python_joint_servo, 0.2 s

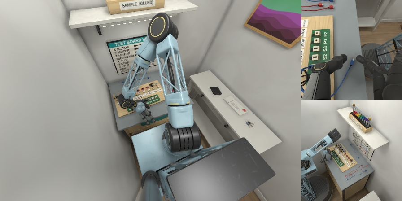R joints 15 55 50 138 107 -74 107, 398 42 89, -8 -61 -79, -99 12 0, 26, tips 0 -26 176, 30 125 157, 0 24 178, -30 123 159. Torso joints 612. Base. Camera 4 178 900, 50 -20 -84, -37 -93 0
arm.servo_j([0.257, 0.954, 0.870, 2.407, 1.863, -1.285, 1.871])
arm.gripper.move(0.026)
arm.move_thumb(0.000, -0.026, 0.176)
arm.move_index(0.030, 0.125, 0.157)
arm.move_middle(0.000, 0.024, 0.178)
arm.move_ring(-0.030, 0.123, 0.159)
torso.move(0.612)
base.move(0.000, 0.000, 0.000)

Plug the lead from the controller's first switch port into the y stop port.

arm.servo_j([0.130, 1.044, 0.795, 2.328, 1.902, -1.396, 1.935])
arm.gripper.move(0.027)
arm.move_thumb(0.000, -0.025, 0.176)
arm.move_ring(-0.030, 0.126, 0.156)
torso.move(0.610)
